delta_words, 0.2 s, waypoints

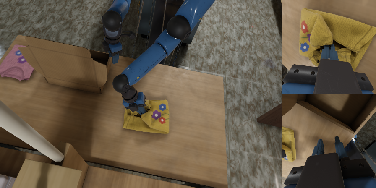R -62 749 620, 0 100 0, -47 0 88, 33. L 90 853 386, 46 88 -13, -89 46 1, 4. Base. Camera 901, 8 87 49, 100 -10 0

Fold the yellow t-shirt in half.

R right 0 L right 0 close 2 B500500500
